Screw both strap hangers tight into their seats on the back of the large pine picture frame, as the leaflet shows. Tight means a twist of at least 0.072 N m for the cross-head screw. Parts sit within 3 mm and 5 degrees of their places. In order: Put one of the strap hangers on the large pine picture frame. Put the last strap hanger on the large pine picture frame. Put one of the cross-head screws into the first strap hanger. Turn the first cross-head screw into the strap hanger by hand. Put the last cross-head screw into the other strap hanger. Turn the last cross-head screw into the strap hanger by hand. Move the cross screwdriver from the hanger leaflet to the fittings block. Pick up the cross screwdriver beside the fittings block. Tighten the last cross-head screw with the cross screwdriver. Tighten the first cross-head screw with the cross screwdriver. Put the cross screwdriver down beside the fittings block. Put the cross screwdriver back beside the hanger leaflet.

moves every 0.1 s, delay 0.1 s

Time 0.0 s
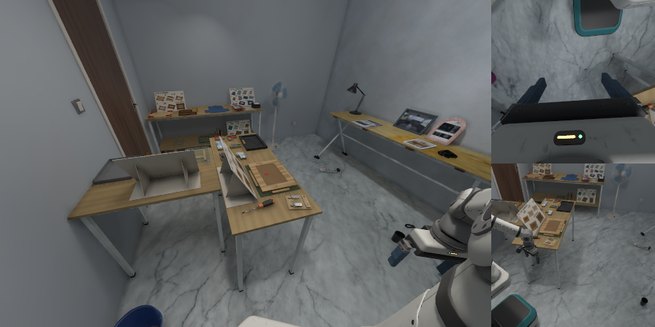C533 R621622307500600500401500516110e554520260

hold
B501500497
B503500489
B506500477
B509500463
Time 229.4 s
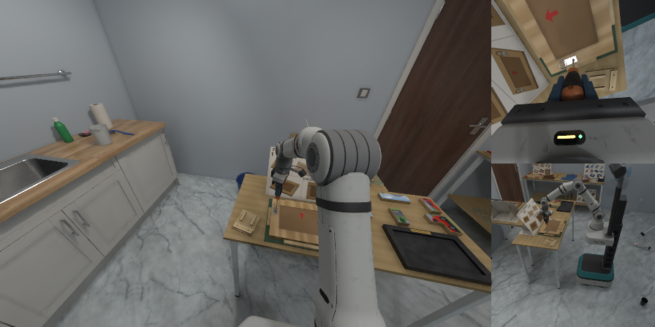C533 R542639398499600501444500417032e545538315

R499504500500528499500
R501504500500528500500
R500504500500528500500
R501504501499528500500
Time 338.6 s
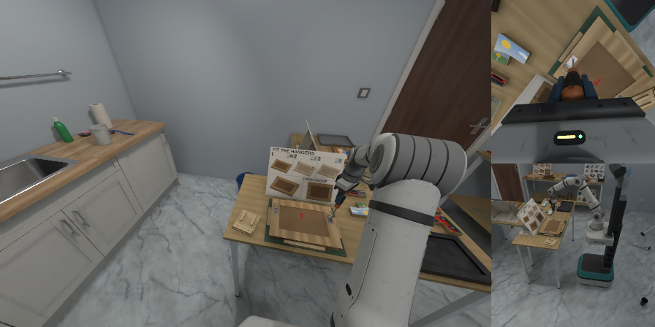C533 R610639385499600501416500445032e574539309

R500502500
hold
hold
R500502500
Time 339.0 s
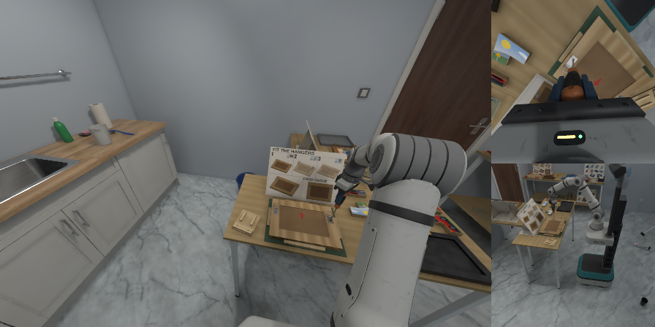C533 R610639385499600501416500445032e574539309

R500503500
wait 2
R500504500
R500504499500506500500
R500504499500517500500
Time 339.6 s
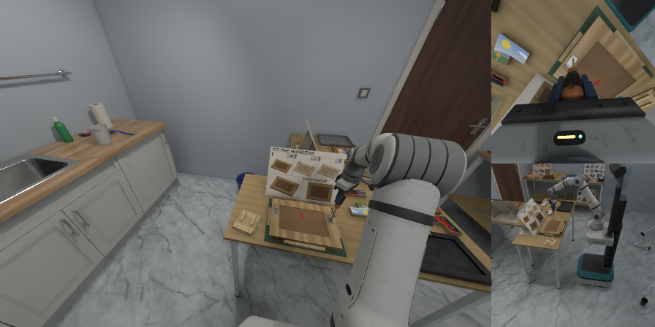C533 R610639385499600501416500446032e574539310

R500504499500525500500
R500504499500527500500
R500504499500527500500
R500504501499528500500
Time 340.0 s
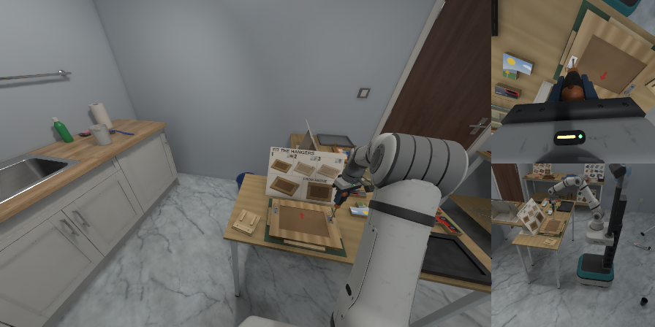C533 R610639385500600502403500477032e573539309

R500504501499528500500
R500505499500528500500
R500504499500528500500
R500504499500528500500
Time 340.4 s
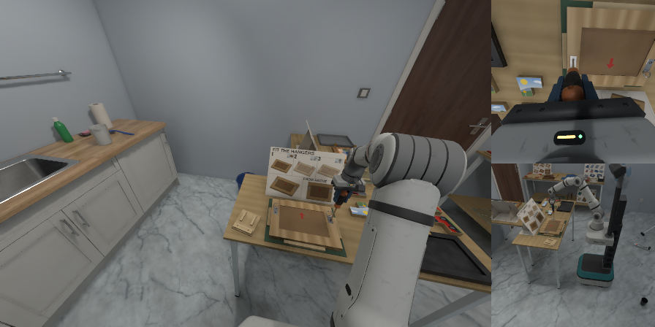C533 R610639385500600502401500517032e573539309

R500504501499528500500
R500504499500528500500
R500504499500528500500
R500504499500528500500
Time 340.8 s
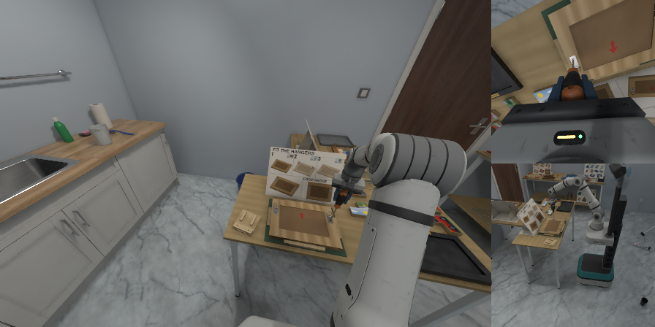C533 R610639385501600502416500554032e573539309

R500505501499528500500
R500504501499528500500
R499504499500528500500
R500504499500528500500
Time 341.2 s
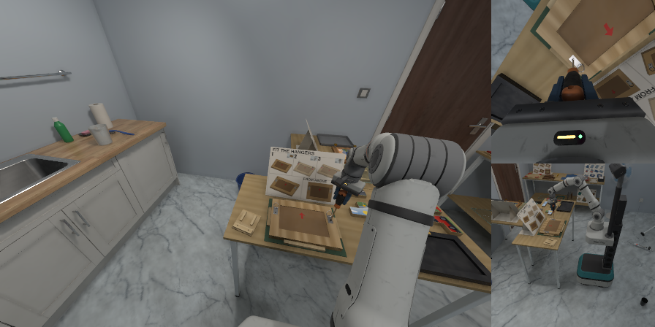C533 R610639385501600501444500583032e573539309

R501504499500528501500
R501504501499528501500
R499505499500529500500
R500504499500528500500
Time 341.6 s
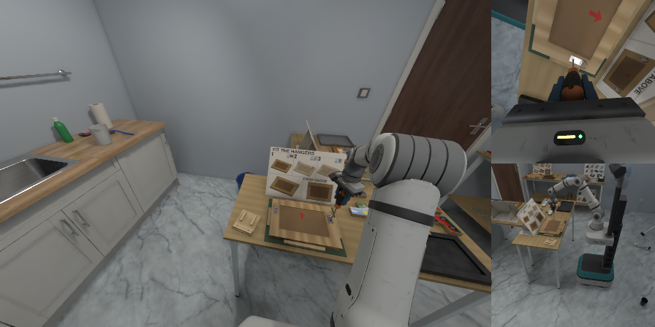C533 R610639385501600500480500598032e573539310

R500504499500528500500
R499504501499528500500
R500505501499528500500
R499504499500528500500
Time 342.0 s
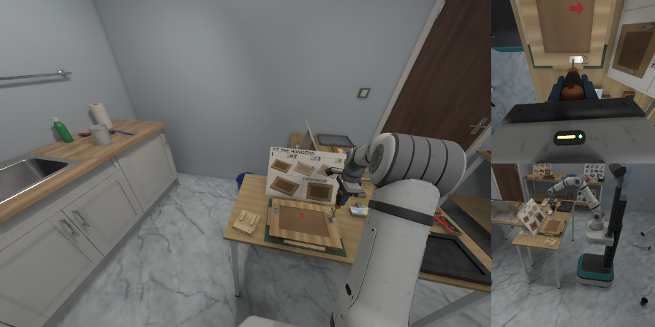C533 R610639385501600500520500598032e573539310

R499504500500528500500
R499504500500528500500
R501505499500528501500
R501505500500528501500
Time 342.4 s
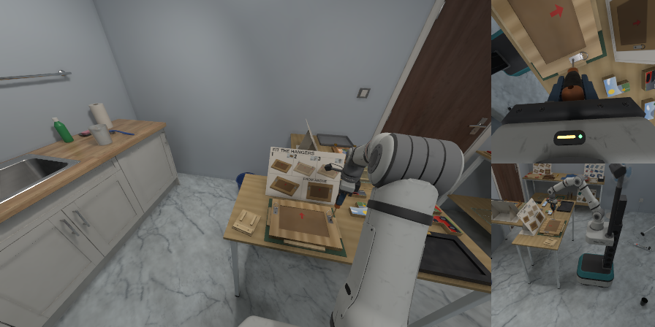C533 R610639384501600499557500582032e574539310

R499504500500528500500
R500504501499528500500
R500502500500521500500
R499499500500509500500
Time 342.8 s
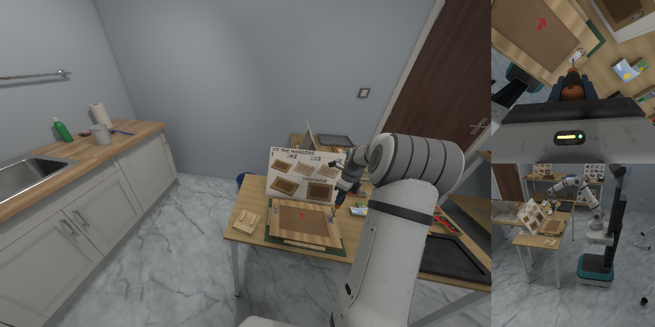C533 R611639384500600499584500554032e574540310

R500499500500499500500
R500499500500496500500
R500499500500496500500
R499498500
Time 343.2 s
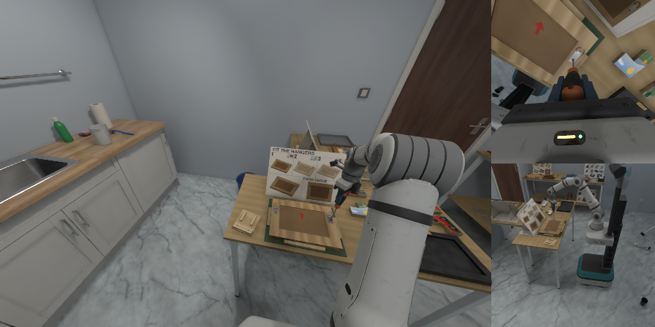C533 R610639384500600499584501554032e573540310

R499497500
R500497499
R500498499
hold
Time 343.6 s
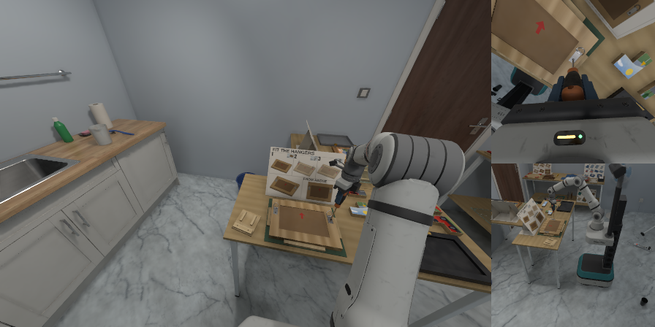C533 R610638384501600499583500555032e573539309

R500499500
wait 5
R499499500
R499499500500490500500
R500499500500473500500
